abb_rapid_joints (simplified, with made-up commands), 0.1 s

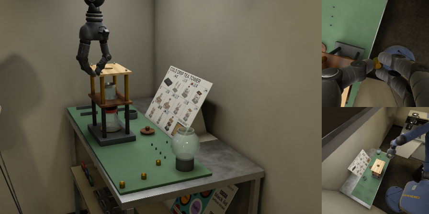R joints 142 44 -117 123 -83 38 -42, 576 -250 357, -5 -2 -100, -91 -40 5, 4, tips 0 -13 176, 15 14 178, -15 12 177. Torso joints 602. Base. Camera 482 -1605 643, 24 92 -31, 97 -25 1
MoveAbsJ [142.3,44.1,-117.0,123.5,-82.8,38.3,-41.8], v10, fine, tool0;
g_MoveTo 3.9;
Set_thumb [0.0,-13.4,175.9];
Set_index [15.2,14.1,177.6];
Set_middle [-15.2,11.8,177.3];
Set_torso [602.3];
Set_base [0.0,0.0,0.0];

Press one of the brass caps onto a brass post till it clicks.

MoveAbsJ [148.2,39.2,-122.2,120.4,-79.0,43.1,-37.4], v300, fine, tool0;
g_MoveTo 0.0;
Set_thumb [0.0,2.2,168.9];
Set_index [15.2,0.2,171.8];
Set_middle [-15.2,0.4,172.4];
